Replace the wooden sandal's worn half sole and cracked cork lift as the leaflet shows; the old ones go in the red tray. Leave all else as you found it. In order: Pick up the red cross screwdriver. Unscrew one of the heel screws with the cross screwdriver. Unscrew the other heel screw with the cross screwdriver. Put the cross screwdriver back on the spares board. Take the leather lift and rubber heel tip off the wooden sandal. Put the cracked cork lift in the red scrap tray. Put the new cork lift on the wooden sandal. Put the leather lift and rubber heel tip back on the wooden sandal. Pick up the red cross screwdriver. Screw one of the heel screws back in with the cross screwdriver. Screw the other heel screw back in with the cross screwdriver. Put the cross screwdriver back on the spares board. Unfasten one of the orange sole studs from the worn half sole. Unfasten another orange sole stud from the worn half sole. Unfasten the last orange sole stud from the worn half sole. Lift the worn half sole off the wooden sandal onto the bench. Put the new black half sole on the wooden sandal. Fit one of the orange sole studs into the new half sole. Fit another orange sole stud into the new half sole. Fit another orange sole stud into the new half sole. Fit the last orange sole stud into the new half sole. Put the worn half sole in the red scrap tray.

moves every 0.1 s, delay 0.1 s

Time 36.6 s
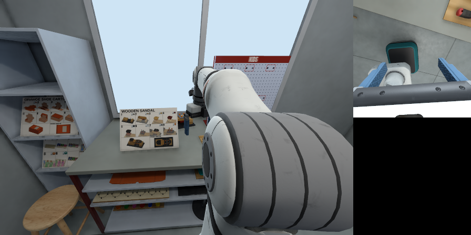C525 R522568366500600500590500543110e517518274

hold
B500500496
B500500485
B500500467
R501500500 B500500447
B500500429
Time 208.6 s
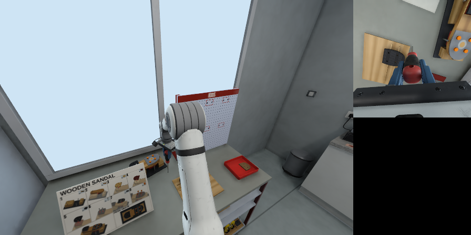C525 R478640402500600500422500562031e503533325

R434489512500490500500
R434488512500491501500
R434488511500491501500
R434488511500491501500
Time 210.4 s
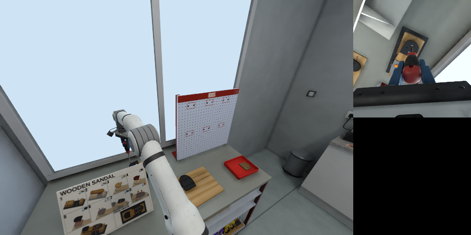C525 R411630413499600500408500540031e468560340

R501512502500526500500
R501513502500528500500
R501511502500526500500
R501508501500520500500
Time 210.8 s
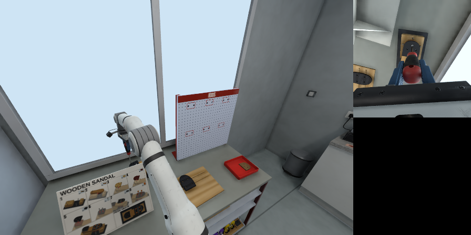C525 R412635414499600500426500567031e467562341

R501505501500513500500
R501504500500506500500
R501504500
R500505500
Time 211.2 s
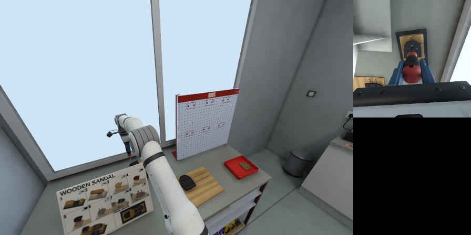C525 R412638415499600500442500581031e467562341

R500504500500502500500
R500503499500513500500
R500501500500526500500
R500501500500543500500
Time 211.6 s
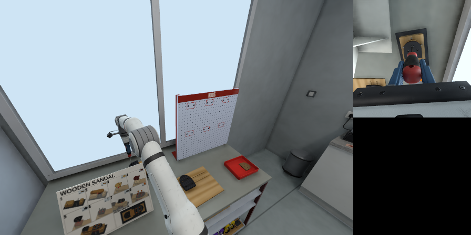C525 R412639415499600500447500585031e467563342

R500501500500555500500
R500501500500562500500
R500501500500564500500
R500501500499565500500
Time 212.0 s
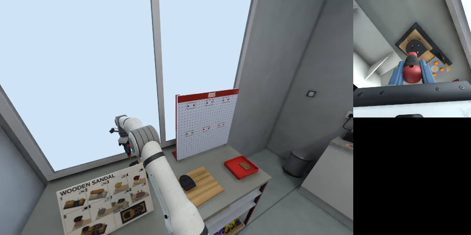C525 R412639415499600501514500599031e467562341

R501501500499564500500
R501501500500564500500
R500501500500564500500
R500501500499564500500
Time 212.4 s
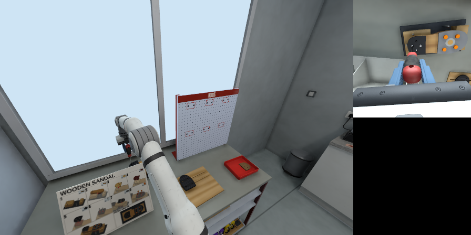C525 R412639415499600501586500551031e467562341

R500501500499564500500
R501501500500565500500
R500501499500565500500
R500501499500564500500
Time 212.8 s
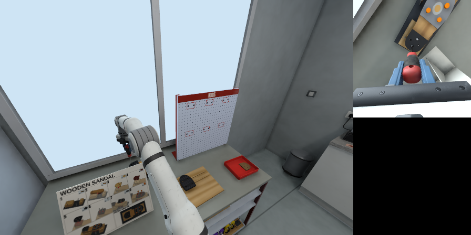C525 R412639415500600501593500464031e467563341

R500501500499564500500
R500501500500564500500
R500501500500564500500
R500501499500564500500
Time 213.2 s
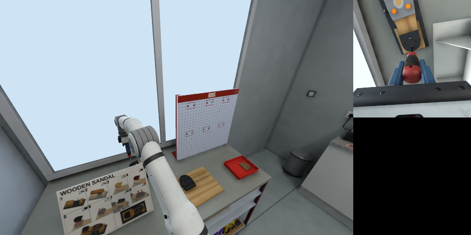C525 R412639415501600500531500405031e467563342

R500501500500562500500
R500501500500552500500
R500500500500538500500
R500496500500519500500
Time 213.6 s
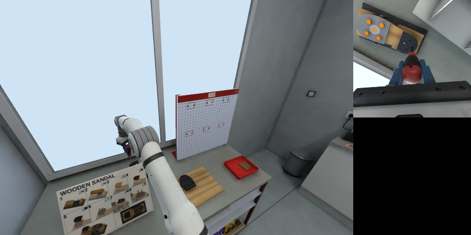C525 R412639415501600500450500413031e466563342

R500491500500501500500
R500491500500478500500
R500495499500460500500
R500499499500446500500
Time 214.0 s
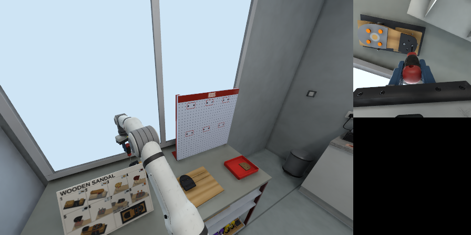C525 R412637415501600500446500416031e467563341

R500499500500439500500
R501499500500436500500
R501499500500436500500
R500500500500436500500
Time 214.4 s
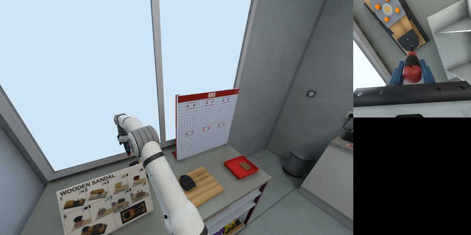C525 R412637415501600500523500403031e467563341

R500499500500436500500
R500499500500436500500
R500499500500436500500
R500499500500436500500
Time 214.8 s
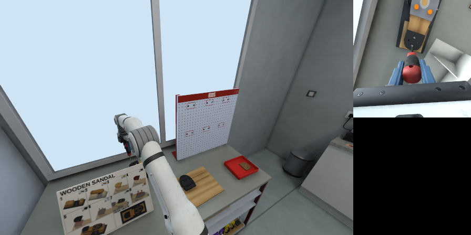C525 R412637415500600500590500457031e467562341

R500499500500435500500
R500500499500435500500
R500500499500436500500
R500499499501436500500
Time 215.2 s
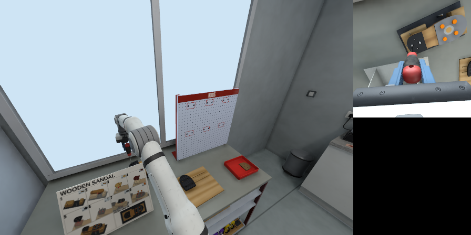C525 R412637415500600500590500544031e467562341

R500499500501435500500
R501499500500435500500
R501500500500436499500
R500500500500436500500
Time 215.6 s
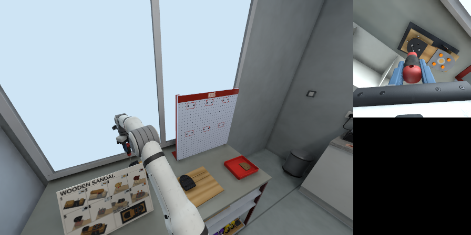C525 R412637415499600500522500598031e467562341

R500499499501436500500
R500499500501441500500
R500500500500449500500
R500503500500468500500
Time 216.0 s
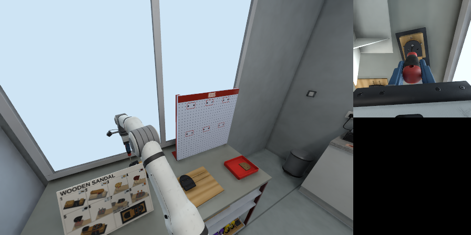C525 R412637415500600500439500580031e467562341

R500506500500487500500
R501506499
R500505499500500500500
hold
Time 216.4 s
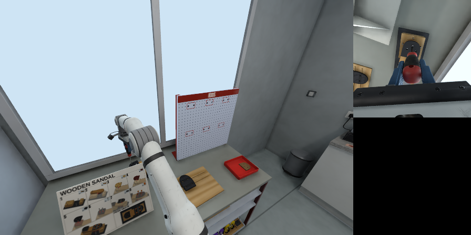C525 R412639415500600500419500559031e467563342

hold
hold
R500501500500521500500
R500502501500542500500
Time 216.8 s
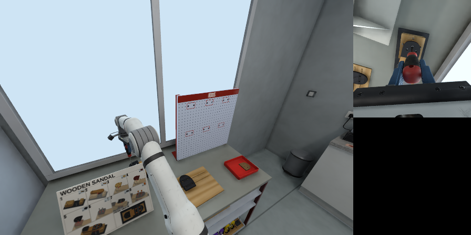C525 R412639415500600500420500560031e467563342

R500502501500557500500
R501502501500562500500
R501502500500564500500
R501502500500565500500
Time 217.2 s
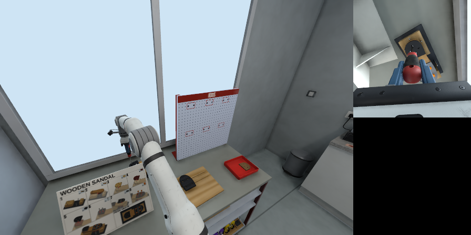C525 R412639415499600500487500599031e467563342

R500502500500565500500
R500502501499565500500
R500502501499565500500
R501502500500565500500
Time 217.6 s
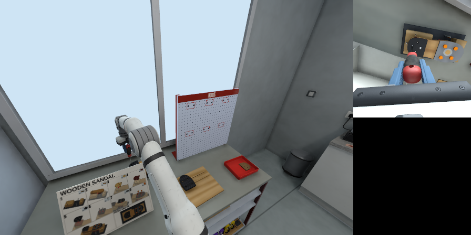C525 R412639415499600500569500572031e467562341

R500502500500565500500
R500502500500565500500
R500502500499565500500
R501502500500565500500
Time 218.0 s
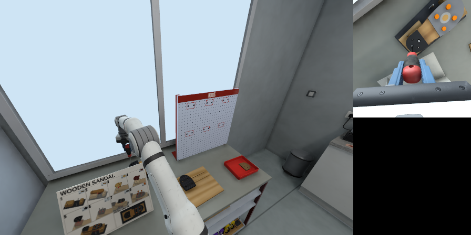C525 R412639415500600501600500491031e467563341

R501502500500565500500
R500502500499565500500
R500502500499565500500
R500502500500565500500
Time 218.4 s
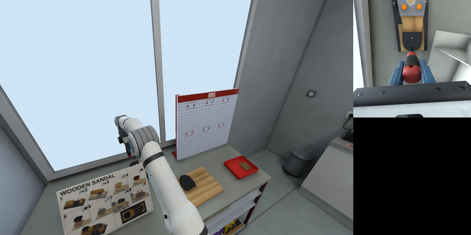C525 R412639415500600500555500417031e467563341

R500502499500565500500
R500502500500564500500
R500502500500561500500
R500501500500554500500
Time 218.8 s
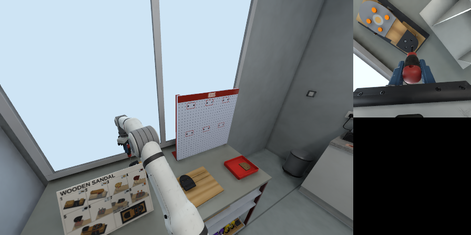C525 R412639415500600500470500405031e467563342

R500497500500532500500
R500493500500507500500
R500493500500480500500
R500496500500460500500
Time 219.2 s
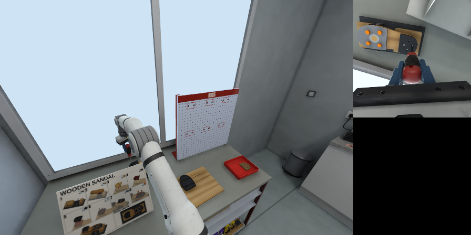C525 R412638415501600500440500420031e467563341

R500499500500446500500
R500499500500439500500
R500499499500437500500
R500499500500436500500
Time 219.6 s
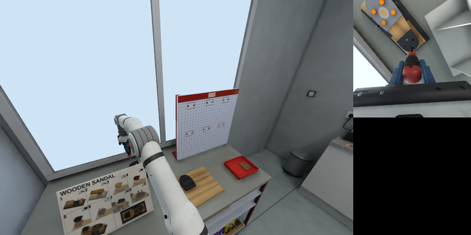C525 R412637415501600500512500401031e467563341

R500500500500436500500
R500499500500435500500
R501499500500435500500
R500499500500436500500
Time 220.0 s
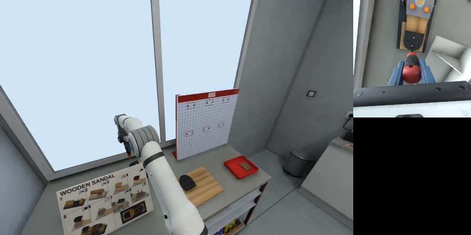C525 R412637415500600500585500447031e467563341

R500500500500436500500
R500500499501436500500
R500499499501435500500
R500498499500435500500
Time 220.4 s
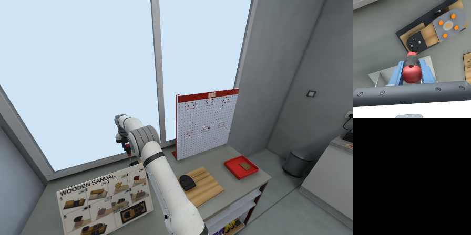C525 R412638415500600501594500533031e467562341

R500499500500436499500
R501500500500436499500
R501500500500436500500
R500499500500435500500
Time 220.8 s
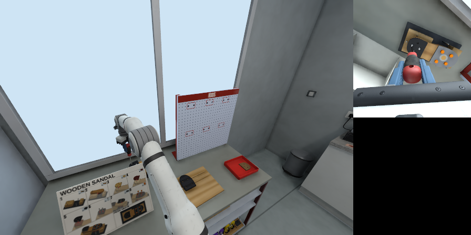C525 R412637415500600500533500594031e467562341

R500499500500435500500
R500499499501436500500
R500500499500441500500
R500500500500449500500
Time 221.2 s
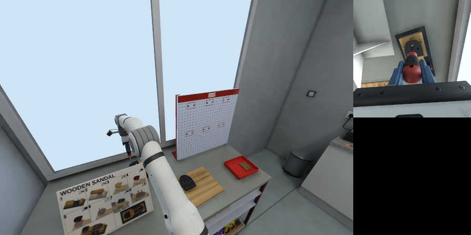C525 R412637415500600500447500585031e467563341

R500503500500468500500
R500505500
R501505500
R500504500500503500500
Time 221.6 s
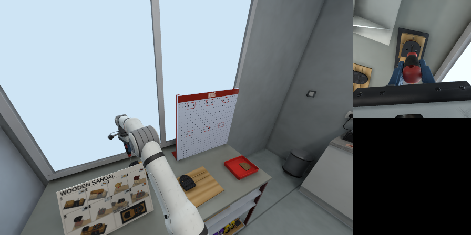C525 R412639415500600499419500559031e467563342

R500503500500521500500
R500502500500541500500
R500502500500556500500
R501502500500562500500
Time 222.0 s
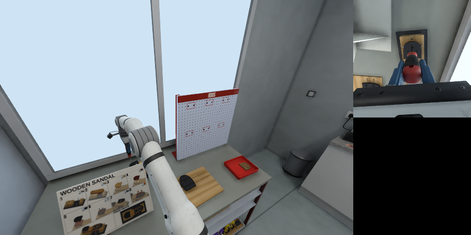C525 R412639415499600500446500584031e467563342

R501502500500564500500
R500502500500565500500
R500502500500565500500
R500502500500565500500
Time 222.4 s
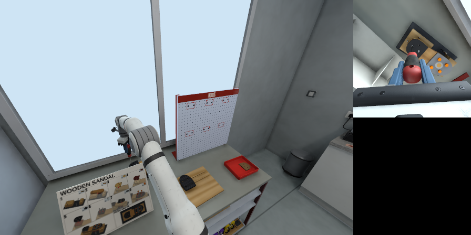C525 R412639415499600500531500595031e467562342

R501502500500565500500
R501502501499566500500
R500502501499566500500
R500502500500565500500
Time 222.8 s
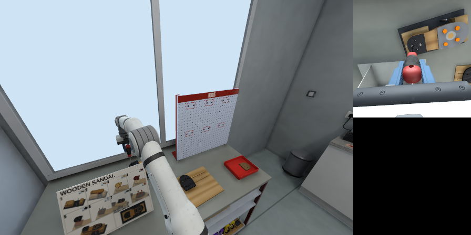C525 R412639415499600501594501535031e467562341

R500502499500565500500
R501502500500565500500
R500502500499566500500
R500502500500566500500
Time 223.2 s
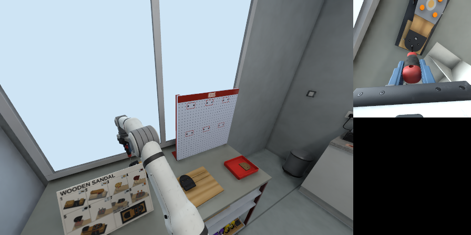C525 R412639415500600501586500449031e467563341

R500502499500565500500
R500502500500565500500
R500502500500565500500
R500502500500565500500
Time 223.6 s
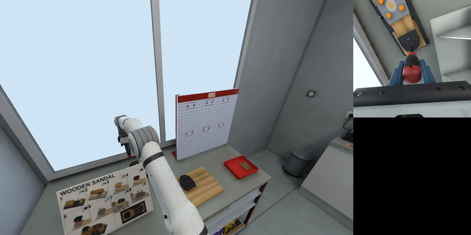C525 R412639415501600500513500401031e466563342

R500502499500561500500
R500502500500554500500
R500502500500534500500
R500502500500515500500
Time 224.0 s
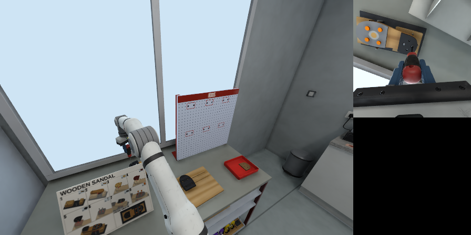C525 R412639415501600500439500421031e466563342

hold
hold
R500497500500498500500
R500493500500493500500
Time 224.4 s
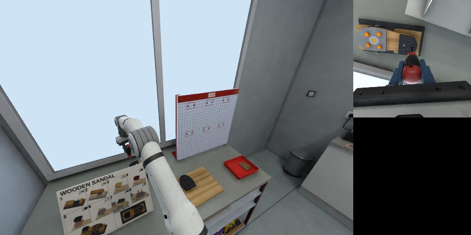C525 R412639415501600500435500424031e466564342

R500492500500477500500
R500496499500460500500
R500499499500446500500
R500500500500439500500
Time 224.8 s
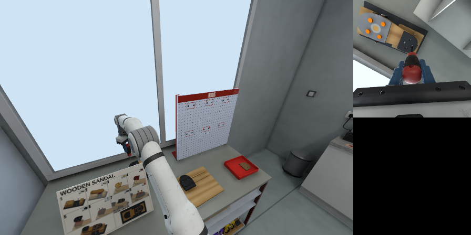C525 R412638415501600500469500405031e467563342

R500499500501436500500
R500499500500436500500
R500499500500436500500
R500500500500436500500
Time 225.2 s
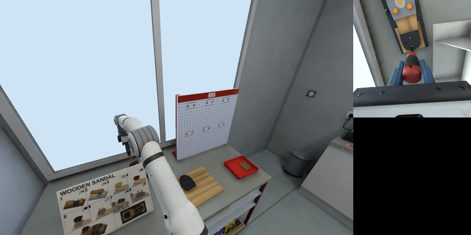C525 R412637415501600500553500415031e467562341

R500500500500436500500
R500499499500435500500
R500499500500435500500
R501499500500436500500
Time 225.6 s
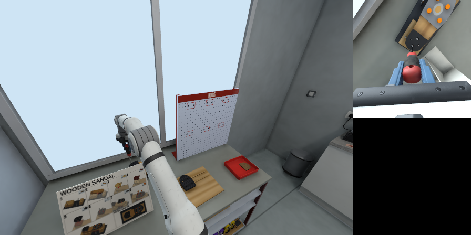C525 R412638415500600500599500489031e467562341

R501499500500436500500
R500499499501435500500
R500499499501435500500
R500499499501436500500
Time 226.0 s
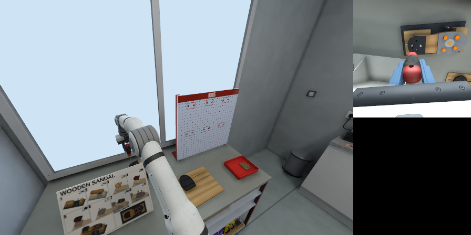C525 R412638415499600500570500571031e467562341

R500500500500436499500
R500500500500436499500
R500500500500435500500
R500499500500436500500
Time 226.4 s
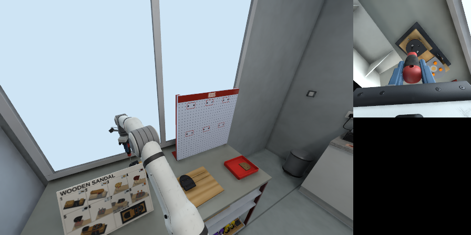C525 R412638415500600500489500599031e467563341

R501499500501441500500
R500500500501449500500
R500503499500468500500
R500505499500487500500
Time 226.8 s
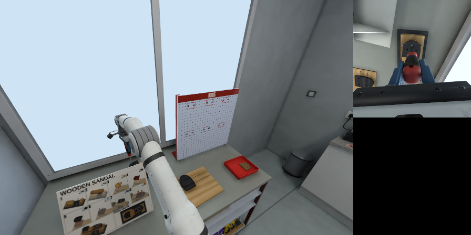C525 R412638415500600500422500563031e467563341

R500506500
R500504500500503500500
R501503500500521500500
R501502500500541500500
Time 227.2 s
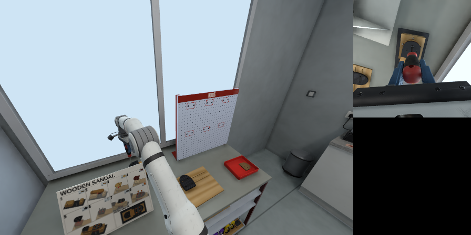C525 R412639415500600500422500562031e467563342

R500502500500556500500
R500502500500562500500
R500502500499564500500
R501502500500565500500
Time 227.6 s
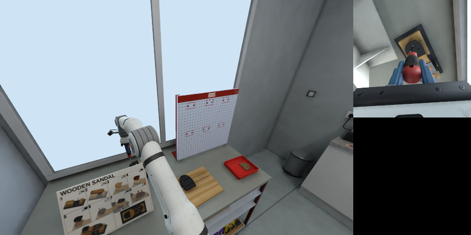C525 R412640415499600500486500599031e467563342

R500502500499565500500
R500502500500565500500
R500502500499565500500
R501502500500566500500
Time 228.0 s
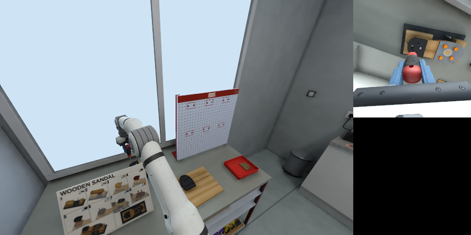C525 R412640415499600501569500573031e467563341

R501502500499566500500
R501502500500565500500
R500502500500565500500
R500502499500565500500
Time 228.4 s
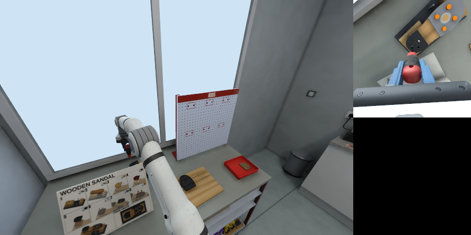C525 R412640415500600501600500491031e467563341

R500502500499565500500
R501502500499565500500
R501502500500566500500
R500502499500566500500
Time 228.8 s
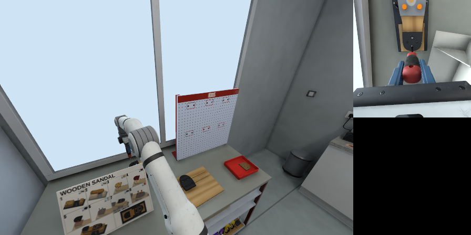C525 R412640415500600500556500417031e467563342

R500502499500565500500
R500502500500564500500
R500502500500561500500
R500501500500554500500
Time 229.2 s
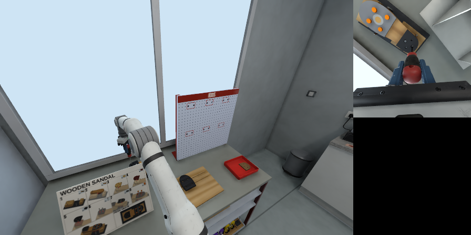C525 R412640415501600500470500405031e466563342

R500497500500532500500
R501493500500508500500
R501492500500480500500
R500496499500460500500
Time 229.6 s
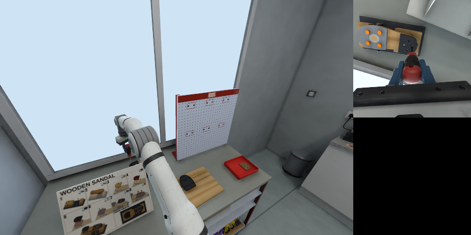C525 R412638415501600500440500420031e467563341

R500499500500446500500
R500500500500440500500
R500499500500436500500
R500499499500436500500
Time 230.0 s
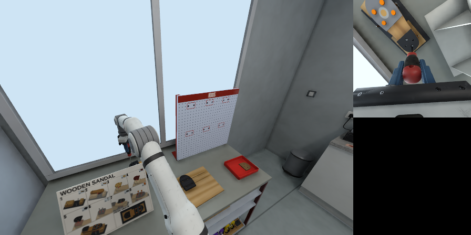C525 R412638415501600500511500401031e467563341

R500499500500436500500
R500499500500436500500
R500499500500435500500
R500500499500435500500
